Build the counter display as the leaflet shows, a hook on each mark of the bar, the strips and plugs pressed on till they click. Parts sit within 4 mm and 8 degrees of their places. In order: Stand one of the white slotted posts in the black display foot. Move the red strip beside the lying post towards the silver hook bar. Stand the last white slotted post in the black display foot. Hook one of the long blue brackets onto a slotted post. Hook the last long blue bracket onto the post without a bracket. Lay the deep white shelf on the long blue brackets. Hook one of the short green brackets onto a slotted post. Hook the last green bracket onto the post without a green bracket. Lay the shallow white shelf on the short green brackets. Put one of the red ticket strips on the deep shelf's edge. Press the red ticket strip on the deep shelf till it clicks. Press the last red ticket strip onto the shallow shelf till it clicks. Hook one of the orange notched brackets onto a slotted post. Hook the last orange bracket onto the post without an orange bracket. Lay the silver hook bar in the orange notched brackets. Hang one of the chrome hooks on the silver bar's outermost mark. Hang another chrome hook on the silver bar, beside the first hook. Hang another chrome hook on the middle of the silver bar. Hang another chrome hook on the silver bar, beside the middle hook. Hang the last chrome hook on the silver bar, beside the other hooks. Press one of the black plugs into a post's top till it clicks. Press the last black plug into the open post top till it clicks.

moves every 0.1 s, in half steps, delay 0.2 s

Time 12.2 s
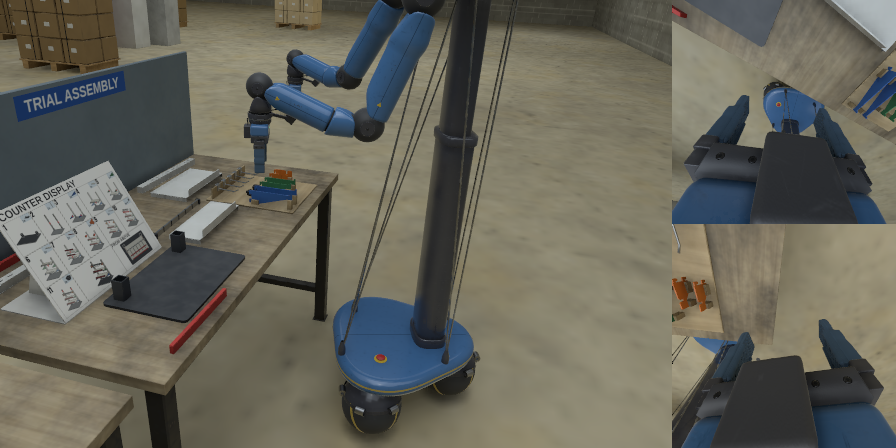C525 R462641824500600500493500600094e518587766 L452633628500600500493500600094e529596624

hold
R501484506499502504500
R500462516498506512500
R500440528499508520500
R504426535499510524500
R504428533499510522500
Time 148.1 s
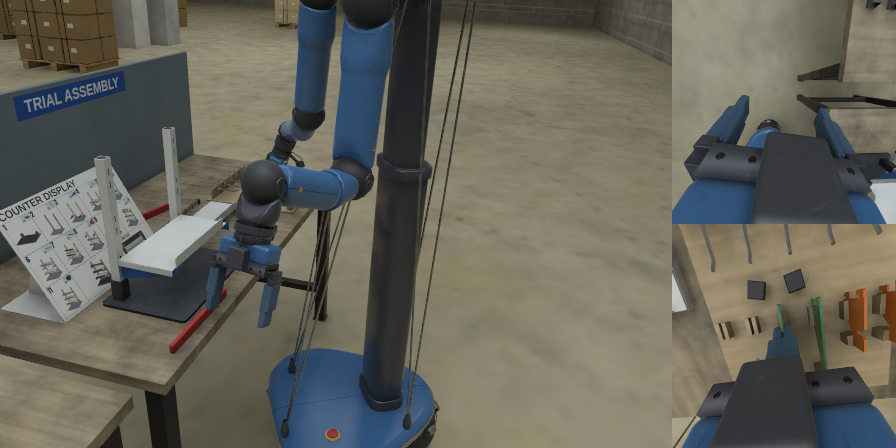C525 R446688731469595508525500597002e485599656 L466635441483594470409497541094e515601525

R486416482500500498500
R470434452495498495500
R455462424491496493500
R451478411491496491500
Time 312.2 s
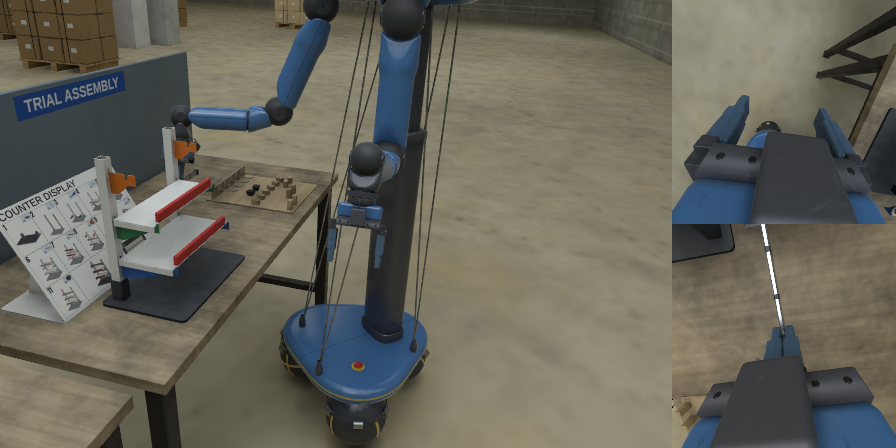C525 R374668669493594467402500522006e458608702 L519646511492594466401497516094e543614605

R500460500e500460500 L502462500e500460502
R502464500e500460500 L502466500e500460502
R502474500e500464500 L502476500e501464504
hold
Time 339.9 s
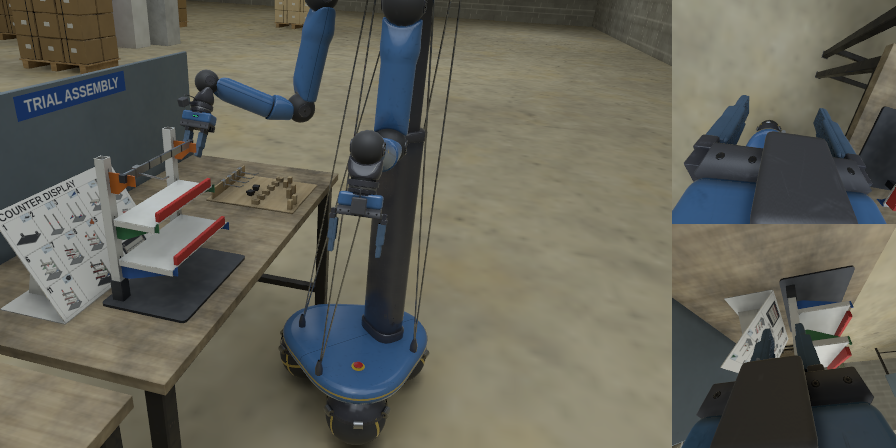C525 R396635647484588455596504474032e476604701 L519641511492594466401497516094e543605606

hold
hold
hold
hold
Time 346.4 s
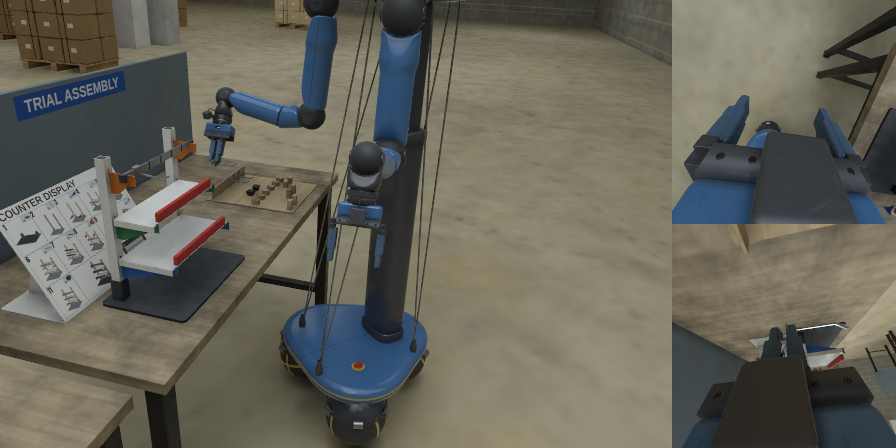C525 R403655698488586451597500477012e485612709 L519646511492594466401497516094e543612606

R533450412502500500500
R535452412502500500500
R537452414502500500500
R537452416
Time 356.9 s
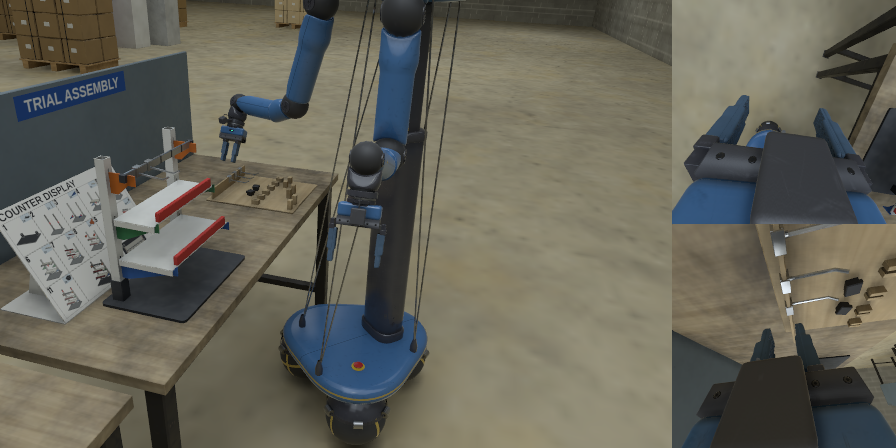C525 R403673753485588455597504475032e470608726 L519646511492594466401497516094e543612606

R503520490
R508538481500500502500
R508542481
R504536488
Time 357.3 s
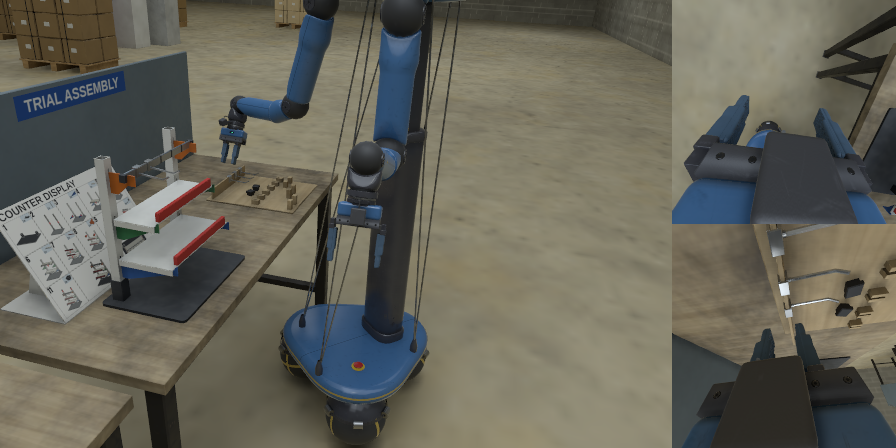C525 R404676751485588455597504475032e470608726 L519646511492594466401497516094e543612606

R501534492
R499530496
R499528496
R500524498
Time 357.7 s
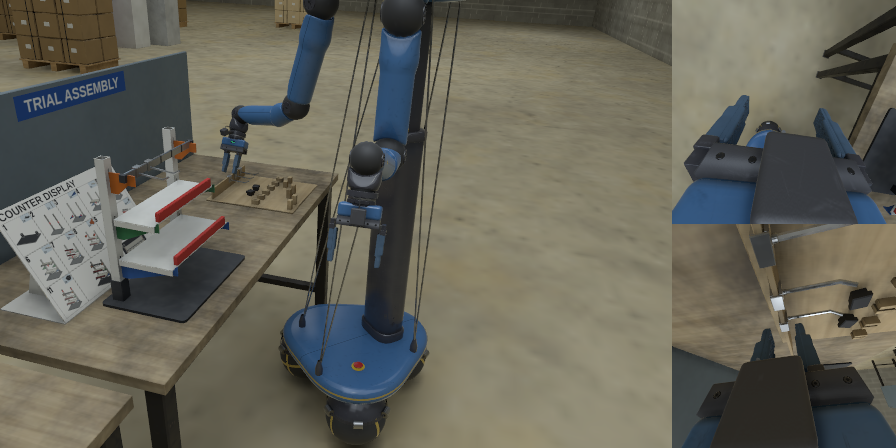C525 R404684749484588455597505475032e471608725 L519646511492594466401497516094e543612606

R500514498
hold
hold
hold
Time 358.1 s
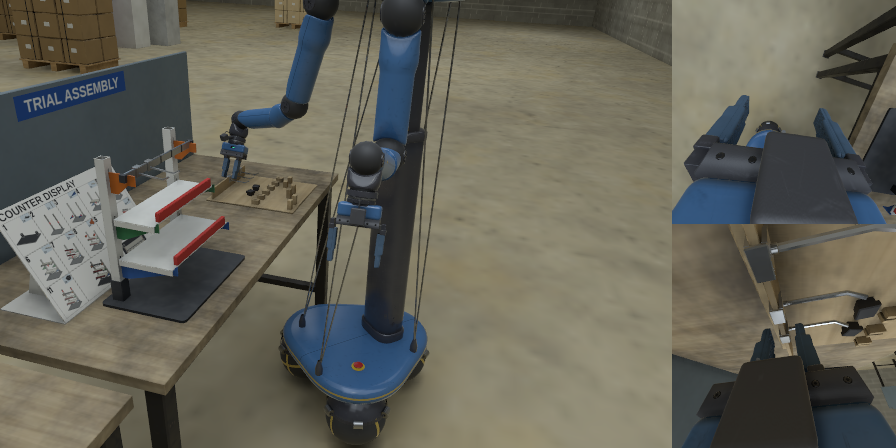C525 R404688748484588455597505475032e469608725 L519646511492594466401497516094e543612606

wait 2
R500500500500502500468
hold
R502500500500500500500
hold
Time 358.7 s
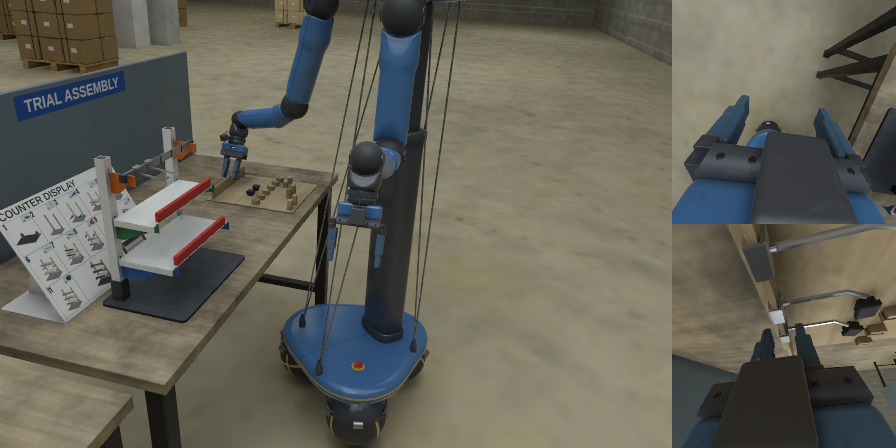C525 R404688748484588456597505474032e470608725 L519646511492594466401497516094e543612606

hold
hold
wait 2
R500476500
R500452498
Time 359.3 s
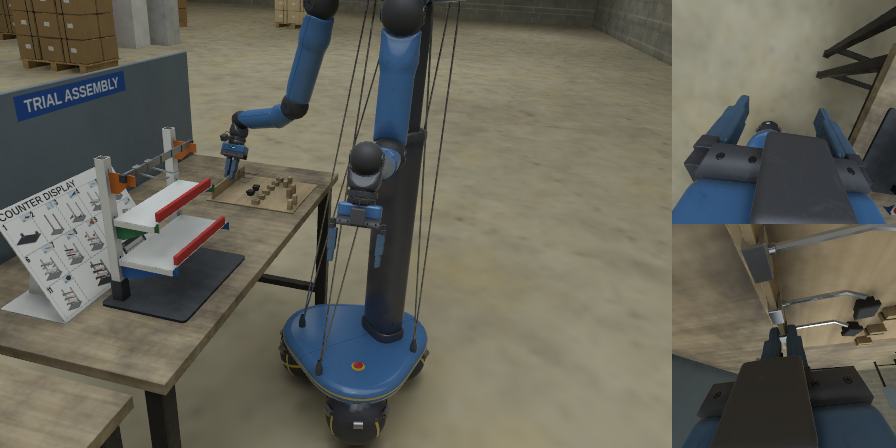C525 R404688748484588456597505475012e470608725 L519646511492594466401497516094e543612606

R497438477500498498500
R494438451502498496500
R496452423505498495500
R500468401505498495500
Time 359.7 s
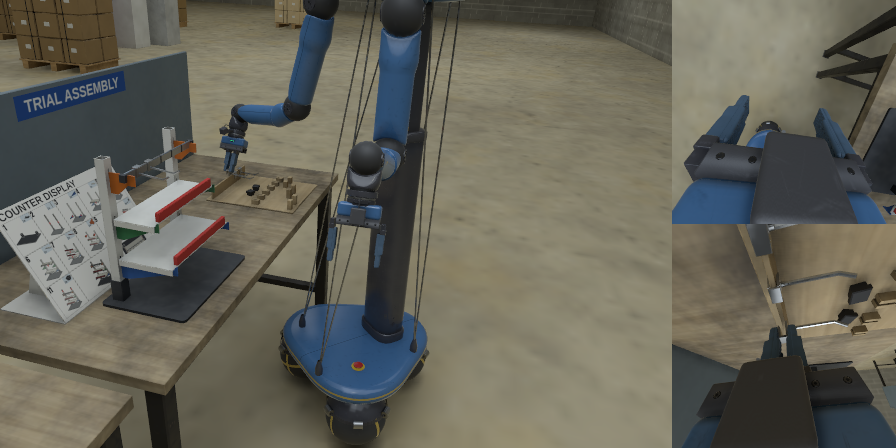C525 R404680747484588456597505475012e472609722 L519646511492594466401497516094e543612606

R505474396505498495500
R509470398504498497500
R515466399502500498500
R521464402502500498500
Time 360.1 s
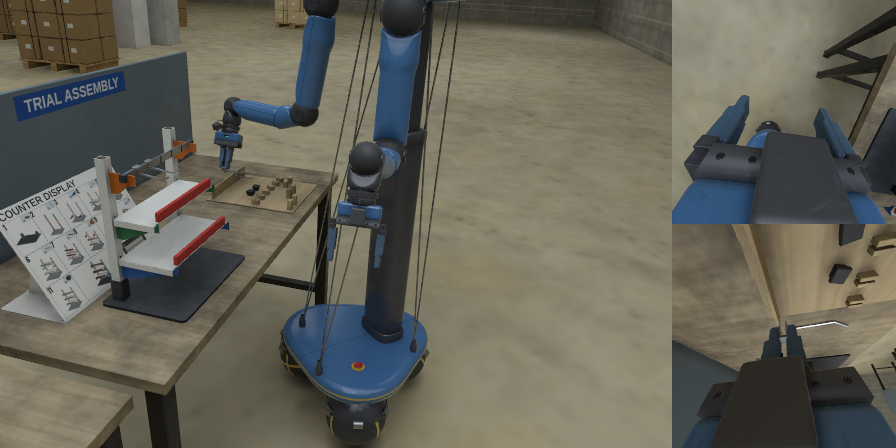C525 R404671727489591460597502476012e480611713 L519646511492594466401497516094e543612606

R525462402502498498500
R529462401502498498500
R529458401502500498500
R529454403
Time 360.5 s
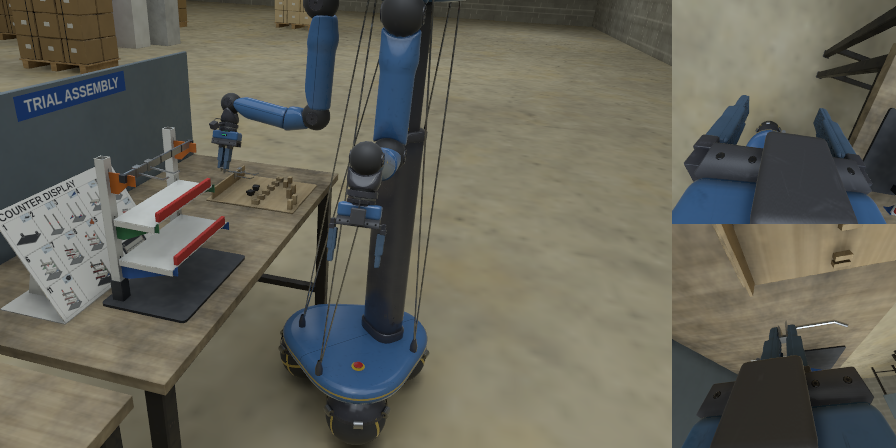C525 R408664706490593463597501477012e491612707 L519646511492594466401497516094e543612606

R530454407500500500500
R530454409
R530454407500500500500
R532452403
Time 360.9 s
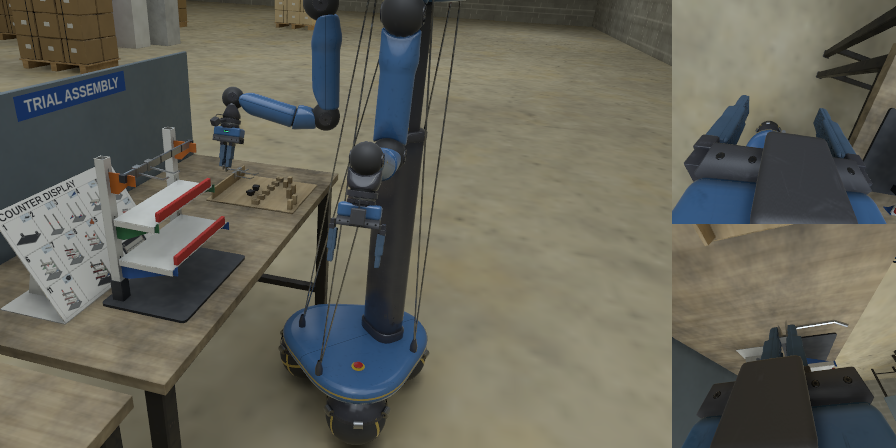C525 R415654685491593466597501477012e498612707 L519646511492594466401497516094e543612606

R531452401500500500500
R529450403
R526450405500500500500
R524452406
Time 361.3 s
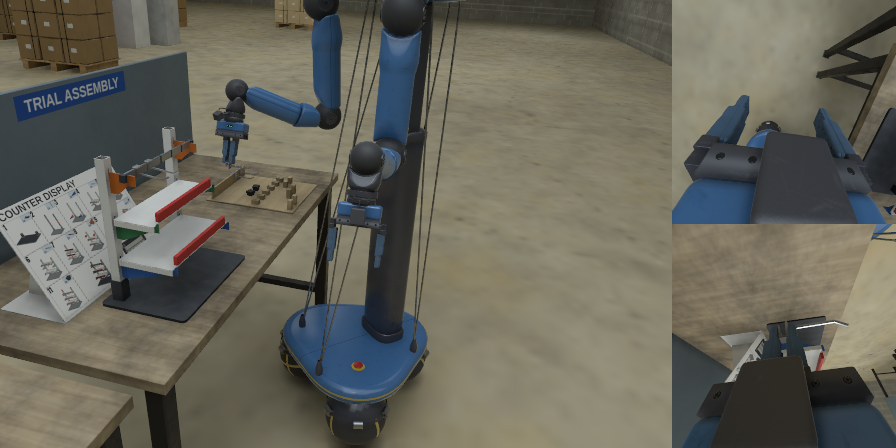C525 R421644664490594467597502477012e498612710 L519646511492594466401497516094e543612606

R522450404
R520448404498500500500
R516450403498500502500
R512450403
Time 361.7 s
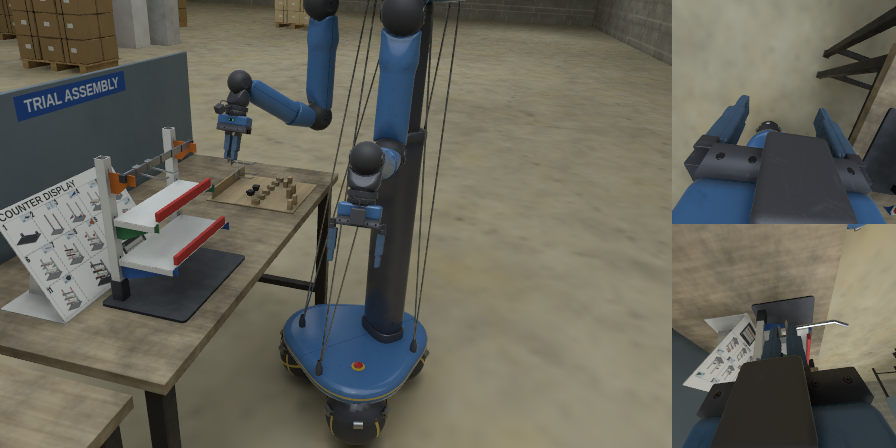C525 R427633644489594468597503476012e490612706 L519646511492594466401497516094e543612606

R506448402498500502500
R500448401496502501500
R494448402
R486446403494500501500
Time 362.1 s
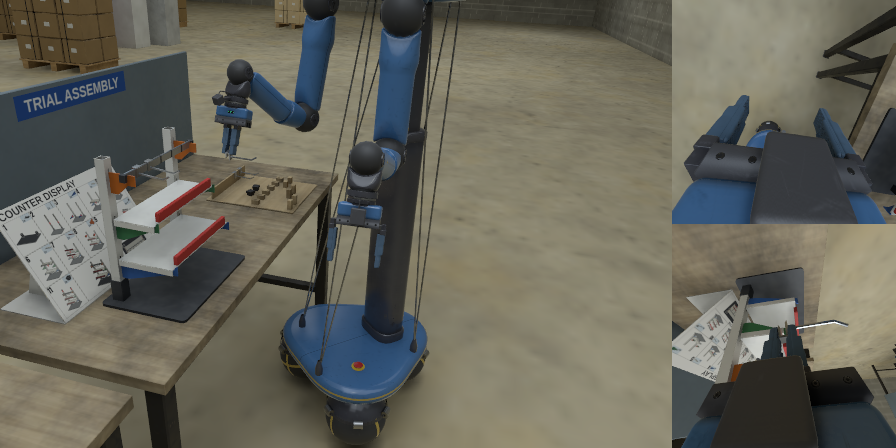C525 R430622622488594467597504476012e479610693 L519646511492594466401497516094e543612606

R474448406494500501500
R461452410492502501500
R446458417492502501500
R431464425492500501500
